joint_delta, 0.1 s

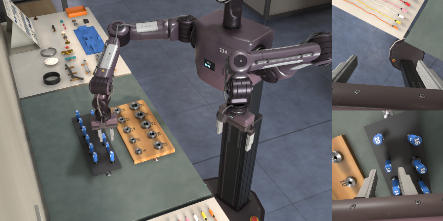R joints 91 42 -110 80 -70 4 73, 539 -270 97, -1 0 -100, 82 -57 0, 38. L joints 162 47 -147 108 -84 41 130, 428 322 400, 0 0 -100, 0 -100 0, 110. Torso joints 879. Base. Camera 1320 921 1350, -55 -56 -62, -71 70 -1

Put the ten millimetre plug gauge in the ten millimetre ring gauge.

R491494492490514499498499 L496501500501503497502500 T503 B500500500
